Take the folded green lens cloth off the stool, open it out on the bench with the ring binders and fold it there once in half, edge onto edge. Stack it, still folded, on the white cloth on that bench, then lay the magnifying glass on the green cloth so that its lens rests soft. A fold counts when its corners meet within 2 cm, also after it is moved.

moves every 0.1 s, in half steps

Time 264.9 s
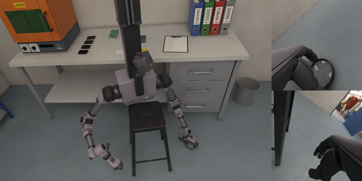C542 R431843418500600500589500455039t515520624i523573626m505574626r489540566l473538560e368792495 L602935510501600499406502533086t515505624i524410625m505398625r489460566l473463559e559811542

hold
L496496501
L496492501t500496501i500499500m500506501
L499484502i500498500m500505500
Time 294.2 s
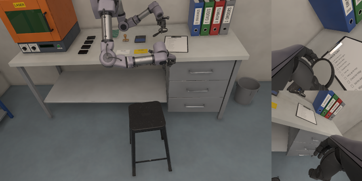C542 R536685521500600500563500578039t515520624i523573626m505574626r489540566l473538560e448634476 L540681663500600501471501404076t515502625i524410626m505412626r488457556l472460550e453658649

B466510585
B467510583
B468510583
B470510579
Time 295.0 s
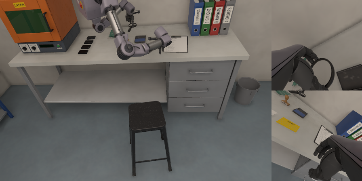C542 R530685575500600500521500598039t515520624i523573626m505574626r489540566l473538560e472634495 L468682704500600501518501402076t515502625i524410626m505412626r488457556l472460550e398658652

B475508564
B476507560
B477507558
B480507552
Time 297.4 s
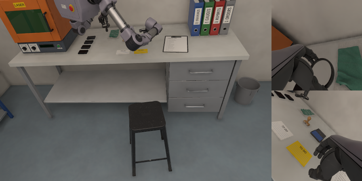C542 R505685616500600500481500598039t515520624i523573626m505574626r489540566l473538560e484634519 L404683721498600501559502419076t514502625i524410626m505412626r488457556l472460550e360656645

L544512584501492498500
L540516581500492500500
L540522575500494500500
L533530563501496498500
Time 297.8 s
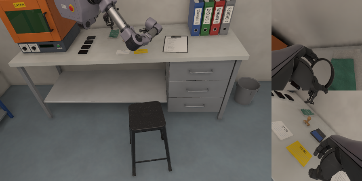C542 R505685616500600500481500598039t515520624i523573626m505574626r489540566l473538560e484634519 L413687738499600501563501423076t514502625i524410626m505412626r488457556l472460550e370650660

L525540546502496499500t503466498i500518499m499517497
L516552531i500518499m499517497
L514556524t503466499i500518500m499517498
L509550519i500518500m499517498
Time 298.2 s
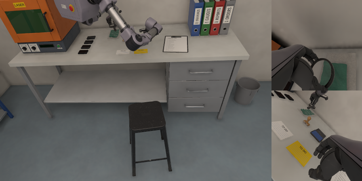C542 R505685616500600500481500598039t515520624i523573626m505574626r489540566l473538560e484634519 L417697746499600501565502424076t515502624i524410626m505412626r488457556l472460550e375645667

L508540515i500518500m499517498
L504524507i500518499m499517497
hold
L500500500
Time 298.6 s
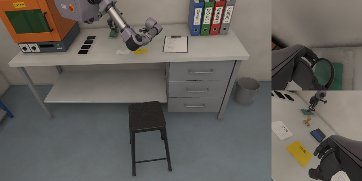C542 R505685616500600500481500598039t515520624i523573626m505574626r489540566l473538560e484634519 L418703748499600502565502424076t515502624i524411626m505412626r488457556l472460550e377643669

Li500517499m499517497
L500502500t503465499i500517500m499517498
L500516500i500517500m499517498
L498528499i500517500m499517497
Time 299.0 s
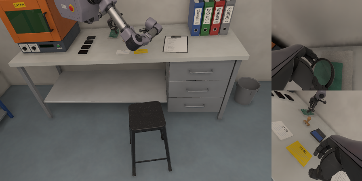C542 R505685616500600500481500598039t515520624i523573626m505574626r489540566l473538560e484634519 L418705748499600502565502424076t515502624i524410626m505412626r488457556l472460550e377643669

L498532499i500518499m499517497
L498528499i500518499m499517497
L500520500i500518499m499517497
L500516500t502465499i500517500m499517497
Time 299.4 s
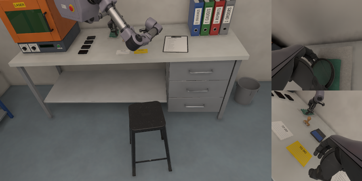C542 R505685616500600500481500598039t515520624i523573626m505574626r489540566l473538560e484634519 L418711748499600502565502424076t515502624i524411626m505412626r488457556l472460550e377642670

L499514502i500517500m499517497
L499512502i500517500m499517497
Lt501462498i499518499m500518496
L500502500
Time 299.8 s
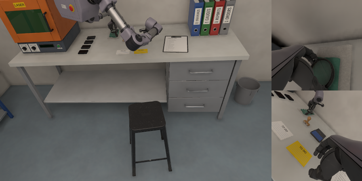C542 R505685616500600500481500598039t515520624i523573626m505574626r489540566l473538560e484634519 L417713748499600502565502424075t515502624i524410626m505412626r488457556l472460550e378642670

hold
hold
L500500500t502466499i499516500m500515497l500500501
Lt501482502i500504502m500503500r500502504l500501504
Lt501501501i501495501m500490500r500503507l500501506
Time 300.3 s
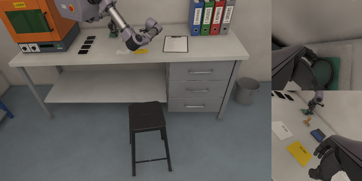C542 R505685616500600500481500598039t515520624i523573626m505574626r489540566l473538560e484634519 L417713748499600502565502424076t514501625i524409626m505411626r488458557l472460552e378642670

Lt501508499i501491500m500486500r500501506l501502507
Lt501510498i501492499m500487499r500501506l500502506
Li501492498m500493499l500501503
Lt500503500i500496499
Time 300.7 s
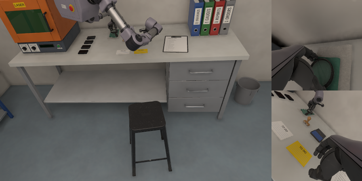C542 R505685616500600500481500598039t515520624i523573626m505574626r489540566l473538560e484634519 L418713748499600502565502424096t515510624i525399626m505396625r489460565l473462559e378642670

Lm500501500
hold
Lt500499500
L500496500
L500488500
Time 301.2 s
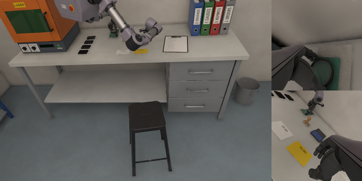C542 R505685616500600500481500598039t515520624i523573626m505574626r489540566l473538560e484634519 L417713748499600502565502424096t515510624i526397625m505397625r489460566l473462559e378642670

L500480500
L500476500
L500468500
L500456500
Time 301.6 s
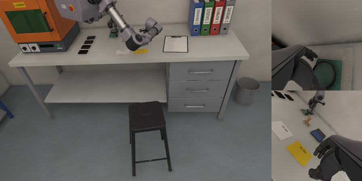C542 R505685616500600500481500598039t515520624i523573626m505574626r489540566l473538560e484634519 L417707748499600502565502424096t515510624i526397625m505397625r489460566l473462559e377643669

L500446494
L496442482498502499500
L493448463498506499500
L489456441498508499500
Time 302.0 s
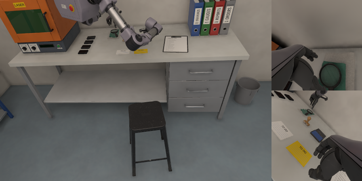C542 R505685616500600500481500598039t515520624i523573626m505574626r489540566l473538560e484634519 L417696745500600501563501423096t515510624i526397625m505397625r489460566l473462559e374646665

L488462422498510499500
L487464418500512500500
L486466420499510502500
L487468424498510501500
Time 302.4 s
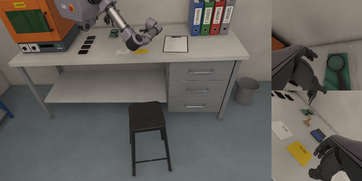C542 R505685616500600500481500598039t515520624i523573626m505574626r489540566l473538560e484634519 L414688728500600501557501418096t515510624i526397625m505397625r489460566l473462559e368653650

L489474433498508499500
L489480447498506499500
L495486465498504499500
L498492485
